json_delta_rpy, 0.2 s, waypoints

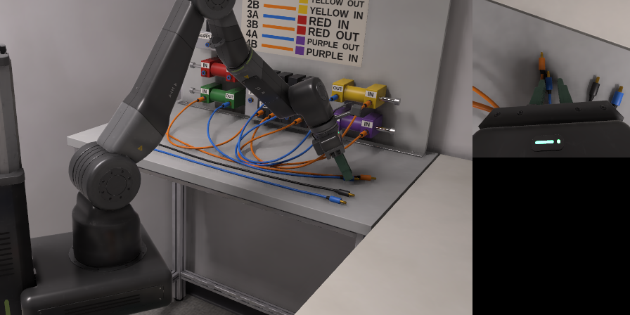R 666 -10 23, 43 -25 -87, -50 -87 0, 24. Base. Camera -150 -1106 565, 39 85 -36, 91 -41 4

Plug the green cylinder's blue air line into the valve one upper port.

{"arm": {"position": {"x": -3.7, "y": -6.4, "z": -1.6}}, "base": {"forward": 0.1, "left": 0.1, "turn_left": 0.0}}
